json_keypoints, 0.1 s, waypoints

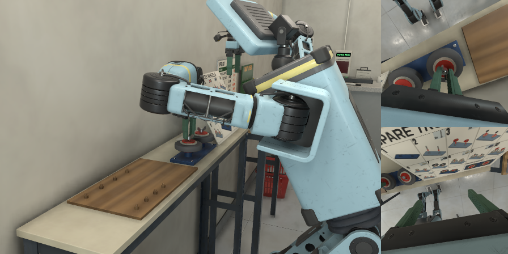R 365 -300 285, 0 0 -100, 0 -100 0, 110. L 425 33 81, 0 0 -100, 62 78 0, 15. Base. Camera -41 1190 421, 36 -90 -24, -93 -38 2
{"right": {"points": [365.3, -300.4, 405.0, 365.4, -235.4, 285.0, 365.3, -365.4, 285.0]}, "left": {"points": [424.2, 33.3, 200.8, 435.4, 46.8, 80.9, 414.0, 19.6, 80.8]}, "base": [0.0, 0.0, 0.000]}

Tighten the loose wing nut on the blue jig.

{"right": {"points": [365.3, -299.9, 405.5, 365.4, -234.9, 285.5, 365.4, -364.9, 285.5]}, "left": {"points": [424.3, 33.8, 201.1, 441.2, 37.4, 81.1, 408.0, 29.6, 81.1]}, "base": [0.3, -0.5, 0.000]}
